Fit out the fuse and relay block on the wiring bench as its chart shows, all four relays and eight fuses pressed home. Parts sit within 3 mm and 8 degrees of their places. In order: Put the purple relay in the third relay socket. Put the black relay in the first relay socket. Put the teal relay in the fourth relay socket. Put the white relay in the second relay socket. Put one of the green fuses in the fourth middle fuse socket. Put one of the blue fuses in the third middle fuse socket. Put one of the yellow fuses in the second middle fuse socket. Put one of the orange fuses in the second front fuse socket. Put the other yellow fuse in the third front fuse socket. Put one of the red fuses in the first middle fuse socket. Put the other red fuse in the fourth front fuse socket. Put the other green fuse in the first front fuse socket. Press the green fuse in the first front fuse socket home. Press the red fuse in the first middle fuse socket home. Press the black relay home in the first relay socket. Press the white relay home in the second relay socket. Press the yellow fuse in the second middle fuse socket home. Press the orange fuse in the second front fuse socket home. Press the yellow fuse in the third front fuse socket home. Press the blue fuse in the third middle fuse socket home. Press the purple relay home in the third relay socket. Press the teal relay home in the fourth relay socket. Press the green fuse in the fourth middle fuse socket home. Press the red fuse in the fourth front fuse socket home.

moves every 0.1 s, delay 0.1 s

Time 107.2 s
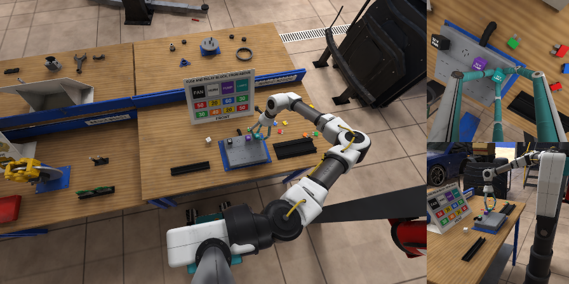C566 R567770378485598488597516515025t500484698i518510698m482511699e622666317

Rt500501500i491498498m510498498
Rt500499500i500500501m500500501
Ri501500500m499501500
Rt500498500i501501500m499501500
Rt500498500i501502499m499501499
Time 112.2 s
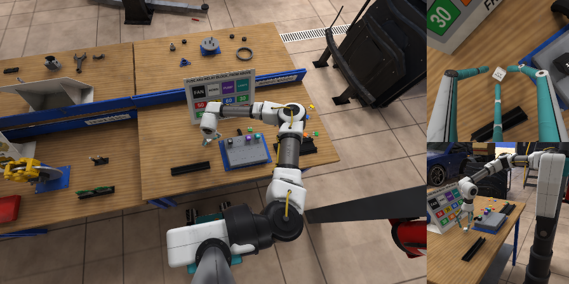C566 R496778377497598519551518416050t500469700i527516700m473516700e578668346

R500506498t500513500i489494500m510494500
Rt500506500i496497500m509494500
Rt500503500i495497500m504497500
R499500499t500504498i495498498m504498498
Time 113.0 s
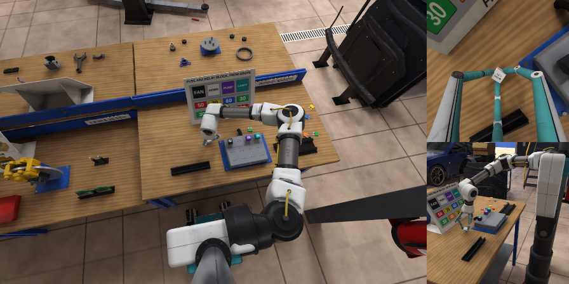C566 R496780377497598519551518416024t500485698i518509699m482509699e577670346

R499484498t500503499i487495496m512496496
R499479498i487497496m512497496e504487500
R499477498m511498496
R500483499i487498496m512498496
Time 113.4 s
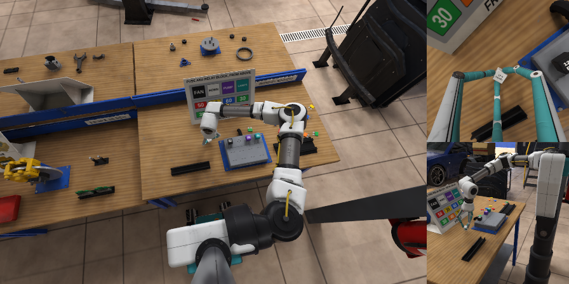C566 R496775377497598520551519416022t500487698i518508699m482508699e578668346

R499490499t500502500i486498496m513498496
hold
hold
Rm514498496
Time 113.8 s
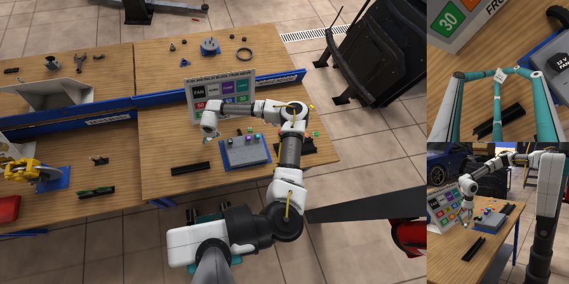C566 R496773377497598520551518416022t500487698i518509699m482508699e579665346

hold
R501494498500498500500t500501499i485497495m515499496
R503485498500495500500
R509474498499489499500t500501500
R517466498499481499500
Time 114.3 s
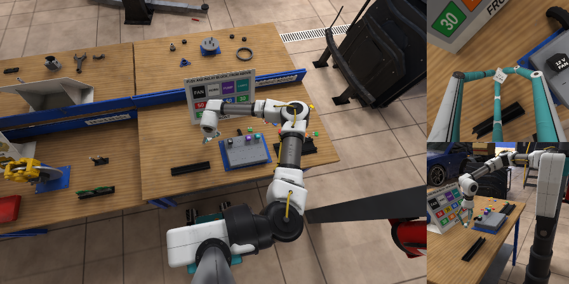C566 R496771376496598519553518417022t500487698i518509699m482509699e580665346

R528464497498473499500i484498495
R540466496497466499500t500501500
R549471495497462499500i482497495m516498496
R557478494498461500500t500503499i481496494m518498495
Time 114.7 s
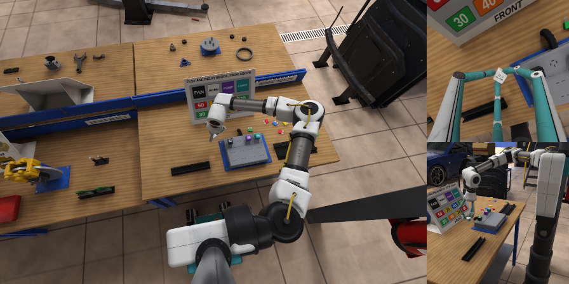C566 R503762376493598517570517430023t500487698i518509699m482509699e591659342

R560487493499460501500t500504499i480496494m519497495e558496462
R561495491499460501500t500503499i481497495m517498495
R558503491500461502500t500502499m517498495
R553511492500463502500t500500499i483497495m517499496
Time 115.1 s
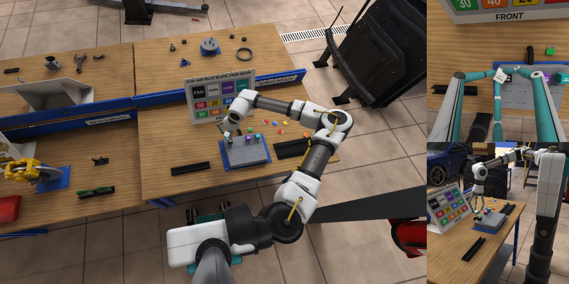C566 R523755374486599510595516472022t500488698i518510699m482510699e609657330

R543518494501469502500m516499496
R531523496501477501500t500501500i482496494m518497495
R518524498501486501500t500507498i485491495m515491495
R508520498t500503500i489494497m510494497
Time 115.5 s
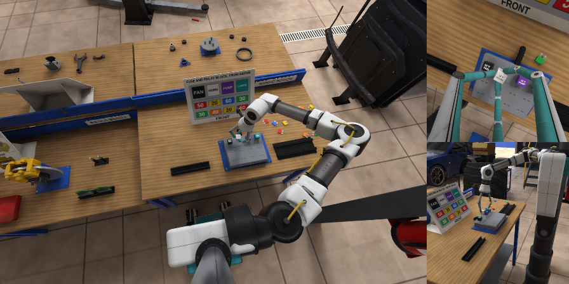C566 R537761372481598504598518508023t500488697i518510699m482510699e620661320

R503514499t500502499i489495497
R501509499t500503499i489497497m511497497
Ri490498497m510498497
R499502499i489497497m511498497
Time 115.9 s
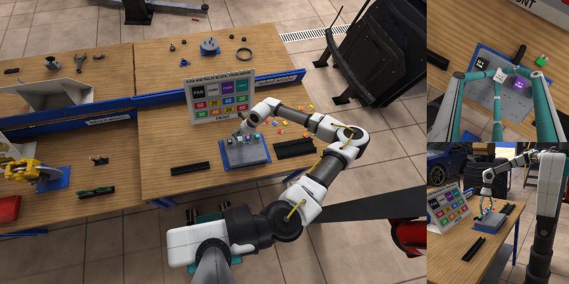C566 R540767372480598503597519514022t500488698i518508699m482508699e620663319

hold
R499499498
hold
hold
Rm512497497
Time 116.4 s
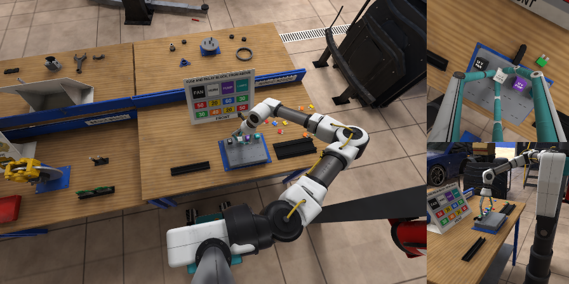C566 R540767372481598503597519514022t500488698i518509699m482509699e620663319

hold
Ri488497497m512498497
hold
hold
R498500499m511497497
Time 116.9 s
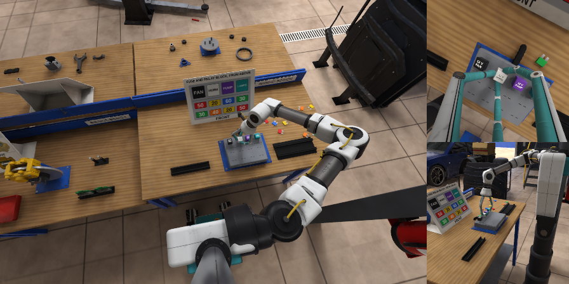C566 R540767372481598504597519514022t500488698i518509699m482510699e621663319

R497501500t500502499i488497497
R497503499
R498504499
R499506499
R500508499t500505499i486497496m513497496
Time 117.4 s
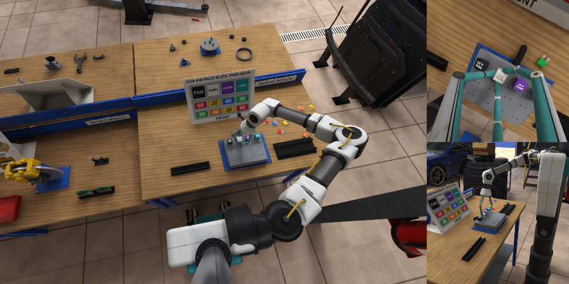C566 R540768372481598504597519514022t500488698i518509699m482509699e620664320

R500508499t500506498i484496495m514497496
R501507499t500508498i483496495m516497496
hold
hold
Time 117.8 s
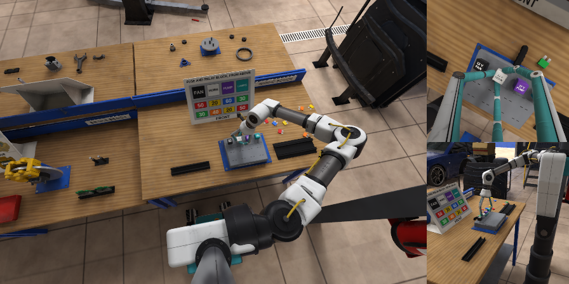C566 R539769372480598504597519514021t500488698i518507699m482508698e620664321

Ri483497495
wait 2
R502499498
R502495498
R502494499
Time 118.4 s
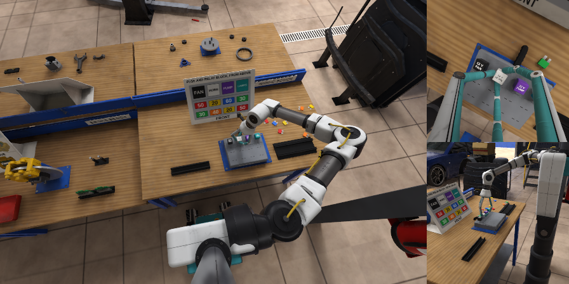C566 R540769373480598504597519514021t500488698i518507698m482508698e620664321

hold
R500498499t500500499i488499497m511499497
R499502499t500499500i489499498m510499498
R499505499i490499498
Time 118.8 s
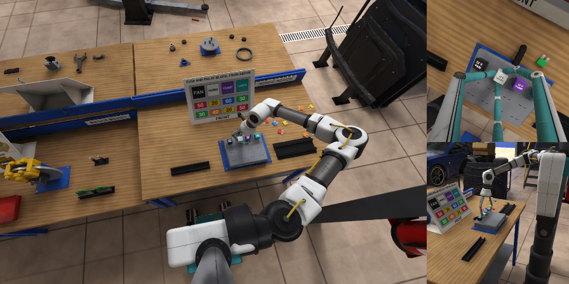C566 R540768372481598503597519514021t500489697i518509699m482510699e620664320

R499505499t500501500i487498497m513498497
R500505499t500503499i486497496m514497496
R500505499t500504498i484497495m515497495
Rt500506498i482496495m517497495
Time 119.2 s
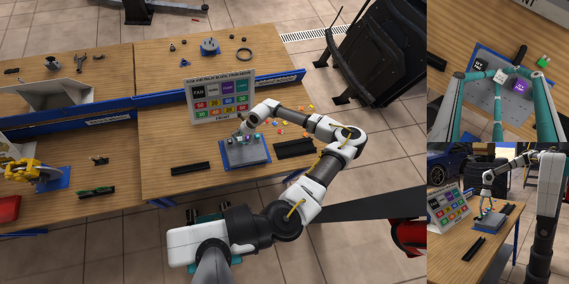C566 R540769372480598504597519514022t500488698i518509699m482509699e620664320

Rm516497496
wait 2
R500499498i483497495m516498496
R500494498e501495499
R499493499e501495499
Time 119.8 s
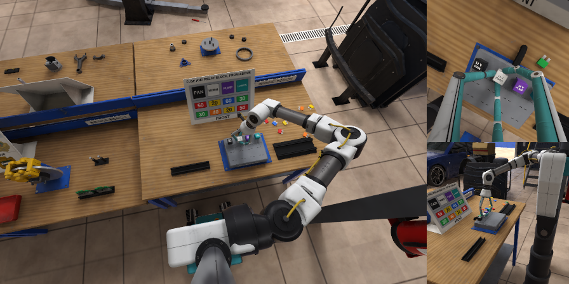C566 R540769373481598504597519514021t500489697i518509698m482509698e620665320

R497495499m517497495
R496498498t500500499i488499497m513498497
R497502498t500499500m512498497
R498504499i486498497m514497497
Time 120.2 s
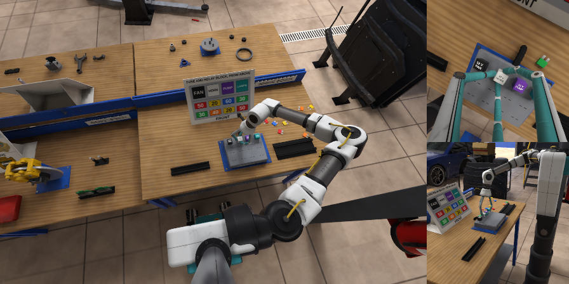C566 R540769372481598503597519514021t500490697i518509699m482510699e620664320

R499505499t500501500
R499504499t500503500i489494497m510494497
R499503498
Rt500504499i487495496m512494496
